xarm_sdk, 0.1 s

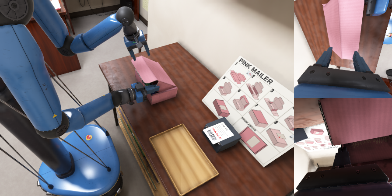R 507 -102 113, 100 -5 -3, 5 100 3, 2. L 488 49 220, 33 2 -94, -91 25 -32, 66. Base. Camera 172 -641 764, 30 58 -76, 90 -43 3
right.set_servo_cartesian([507.1, -102.5, 113.4, 135.5, 87.9, 132.7])
right.set_gripper_position(17)
left.set_servo_cartesian([488.5, 49.1, 220.4, -161.4, 5.9, -103.3])
left.set_gripper_position(596)
base.move(0.0, 0.0, 0.0)

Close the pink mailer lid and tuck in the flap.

right.set_servo_cartesian([507.9, -102.9, 111.7, 144.7, 87.5, 141.9])
right.set_gripper_position(1)
left.set_servo_cartesian([499.0, 16.5, 205.6, -170.6, -0.4, -93.7])
base.move(-0.1, 0.0, 0.0)
